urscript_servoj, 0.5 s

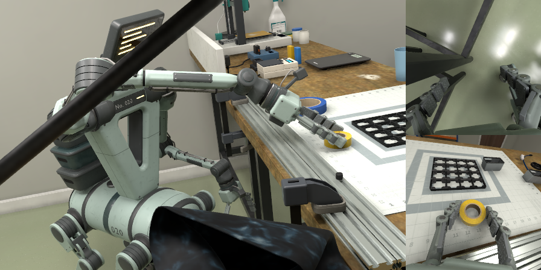R joints 121 17 -124 74 -88 29 42, 806 6 927, 74 35 -58, 42 -91 0, 59. L joints -29 12 -2 119 1 -75 1, 328 269 394, 26 11 -96, -12 -98 -14, 116. Torso joints 205. Camera 1137 -860 1310, -60 71 -36, 79 60 -14
servoj([2.1084, 0.2987, -2.1575, 1.2965, -1.5373, 0.5134, 0.7266]) # right
rq_move(125) # right
servoj([-0.5085, 0.2010, -0.0388, 2.0800, 0.0105, -1.3149, 0.0163]) # left
rq_move(0) # left
set_torso([0.205])

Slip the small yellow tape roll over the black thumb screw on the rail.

servoj([2.1880, 0.3027, -2.1766, 1.2207, -1.5284, 0.6589, 0.8163]) # right
rq_move(146) # right
servoj([-0.5078, 0.2008, -0.0392, 2.0796, 0.0099, -1.3159, 0.0164]) # left
